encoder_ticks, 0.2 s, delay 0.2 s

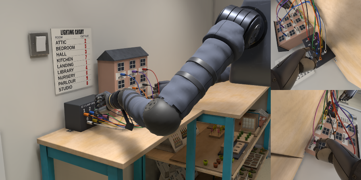R joints 27 49 -48 89 6 -7 -27, 652 -283 835, 90 -25 -36, 27 96 0, 0, tips 32 78 94, 28 110 121, 6 40 64, -10 38 59, -22 37 55. L joints 21 48 -43 105 -11 -30 -21, 619 259 879, 87 42 -28, -41 91 11, 0, tips 33 -78 94, 29 -113 117, 5 -40 64, -10 -37 58, -22 -38 55. Torso joints 695. Base. Camera -183 1057 1199, 57 -79 -21, -81 -58 -1
2353,2610,1499,3058,2114,1971,1736,0,32,78,94,28,110,121,6,40,64,-10,38,59,-22,37,55,2287,2591,1555,3248,1918,1703,1812,0,33,-78,94,29,-113,117,5,-40,64,-10,-37,58,-22,-38,55,695,0,0,2048

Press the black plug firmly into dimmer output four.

2338,2615,1512,3074,2107,1959,1735,0,33,78,94,30,109,122,6,40,64,-10,37,59,-22,38,56,2283,2597,1557,3260,1918,1695,1812,0,33,-78,94,29,-111,120,5,-40,64,-10,-37,58,-22,-38,54,695,0,0,2048
